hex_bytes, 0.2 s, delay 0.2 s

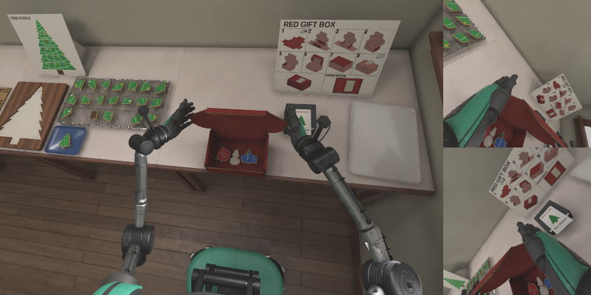R 75 713 378, -88 18 45, 47 53 70, 29, tips 55 104 74, 27 143 97, 4 153 101, -17 144 98, -40 122 85. L -160 716 410, 97 19 18, 25 -53 -81, 30, tips 56 -104 75, 27 -143 97, 4 -153 102, -17 -144 98, -40 -123 85. Base. Camera 1764, -11 92 38, 99 12 0

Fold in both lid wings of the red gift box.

7EB7FD7F9800800800B0A8008008008008008008008008008008008008008008007F980F7F7800800800AFC8008008008008008008008008008008008007FE80280C800800800
